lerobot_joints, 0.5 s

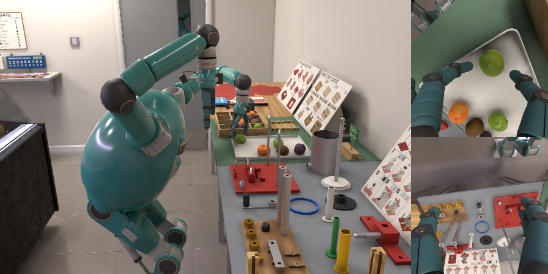R joints 70 135 1 109 144 -112 -55, 288 -351 307, 0 0 -100, 0 100 0, 126, tips 0 -75 146, 12 74 147, -12 74 147. L joints 121 89 -76 127 -69 85 124, 403 216 63, -6 -8 -99, 51 85 -10, 102, tips 0 59 145, 12 -18 146, -12 -103 128. Torso joints 336. Base. Camera 346 -1449 629, -6 94 -33, 100 5 -2
{"right_j1.pos": 69.8, "right_j2.pos": 134.8, "right_j3.pos": 0.7, "right_j4.pos": 109.0, "right_j5.pos": 143.6, "right_j6.pos": -112.4, "right_j7.pos": -55.1, "right_grip.pos": 100, "right_thumb_x.pos": 0.0, "right_thumb_y.pos": -74.9, "right_thumb_z.pos": 145.6, "right_index_x.pos": 11.5, "right_index_y.pos": 73.6, "right_index_z.pos": 146.7, "right_middle_x.pos": -11.5, "right_middle_y.pos": 73.6, "right_middle_z.pos": 146.7, "left_j1.pos": 120.7, "left_j2.pos": 88.6, "left_j3.pos": -75.9, "left_j4.pos": 127.1, "left_j5.pos": -68.9, "left_j6.pos": 85.4, "left_j7.pos": 124.5, "left_grip.pos": 81, "left_thumb_x.pos": 0.0, "left_thumb_y.pos": 58.7, "left_thumb_z.pos": 145.2, "left_index_x.pos": 11.5, "left_index_y.pos": -18.3, "left_index_z.pos": 146.4, "left_middle_x.pos": -11.5, "left_middle_y.pos": -103.2, "left_middle_z.pos": 127.9, "t1.pos": 335.6, "forward.pos": 0.0, "left.pos": 0.0, "turn_left.pos": 0.0}

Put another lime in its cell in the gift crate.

{"right_j1.pos": 69.8, "right_j2.pos": 134.8, "right_j3.pos": 0.7, "right_j4.pos": 109.0, "right_j5.pos": 143.6, "right_j6.pos": -112.4, "right_j7.pos": -55.1, "right_grip.pos": 100, "right_thumb_x.pos": 0.0, "right_thumb_y.pos": -74.9, "right_thumb_z.pos": 145.6, "right_index_x.pos": 11.5, "right_index_y.pos": 73.6, "right_index_z.pos": 146.8, "right_middle_x.pos": -11.5, "right_middle_y.pos": 73.6, "right_middle_z.pos": 146.8, "left_j1.pos": 117.5, "left_j2.pos": 88.4, "left_j3.pos": -77.1, "left_j4.pos": 128.1, "left_j5.pos": -72.3, "left_j6.pos": 82.5, "left_j7.pos": 124.5, "left_grip.pos": 81, "left_thumb_x.pos": 0.0, "left_thumb_y.pos": 59.0, "left_thumb_z.pos": 145.1, "left_index_x.pos": 11.5, "left_index_y.pos": -18.6, "left_index_z.pos": 146.6, "left_middle_x.pos": -11.5, "left_middle_y.pos": -103.3, "left_middle_z.pos": 127.9, "t1.pos": 335.6, "forward.pos": -0.1, "left.pos": 0.1, "turn_left.pos": 0.0}
